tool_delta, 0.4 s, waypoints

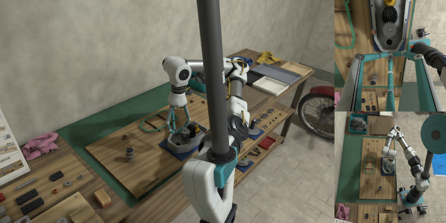R 60 732 927, -1 100 -3, 27 -3 -96, 15, tips 0 -14 199, 13 7 199, -11 7 199. Base. Camera 872, 2 56 83, 100 -3 0

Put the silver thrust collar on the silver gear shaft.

R551470495500501500486t500512496i483491494m518491493 B500500500
